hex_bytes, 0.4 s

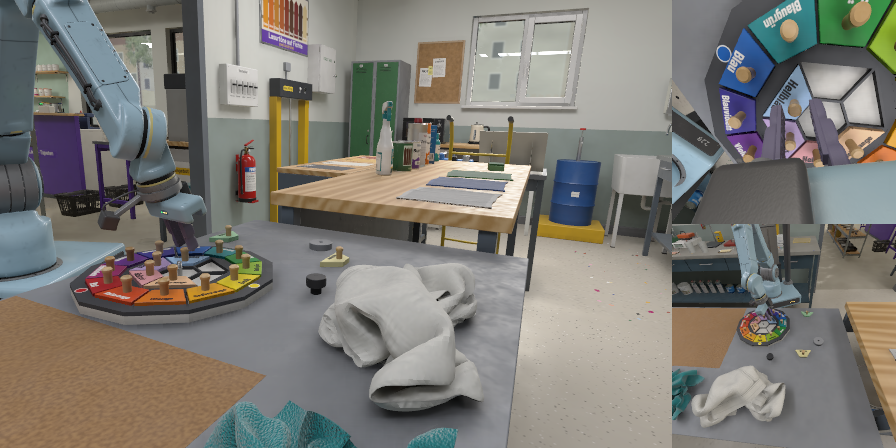R -267 206 727, 20 94 27, 82 -1 -57, 25. Base. Camera 268, 1 23 97, 100 -3 0

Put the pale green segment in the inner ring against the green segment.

A4E6E17697D470A8B4A77800800800
